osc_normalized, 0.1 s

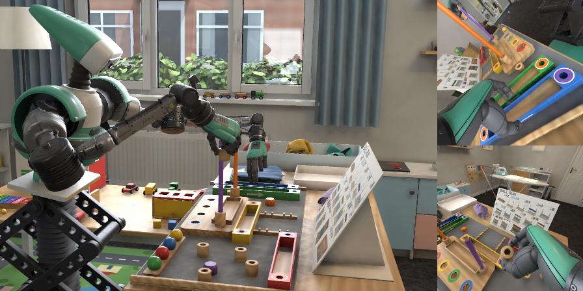R 549 -200 277, -9 52 -85, 99 17 0, 14, tips 16 26 124, 15 65 125, 7 45 63, -10 43 56, -22 42 51. L 585 376 64, 12 0 -99, 4 100 0, 55, tips 15 -12 124, 24 -82 125, 7 -82 125, -10 -40 66, -21 -39 59. Base. Camera 731 -1541 549, -14 97 -19, 99 15 1

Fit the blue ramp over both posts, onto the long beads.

[0.000, 0.000, 0.000, 0.000, 0.000, 0.000, 0.99, 0.000, 0.000, 0.000, 0.000, 0.000, 0.000, 0.000, 0.000, 0.000, 0.000, 0.000, 0.000, 0.000, 0.000, 0.000, 0.003, 0.002, -0.007, 0.000, 0.000, 0.000, -0.14, 0.000, 0.000, 0.000, 0.000, 0.000, 0.000, 0.000, 0.000, 0.000, 0.000, 0.000, 0.000, 0.000, 0.000, 0.000, 0.000, 0.000, 0.000]
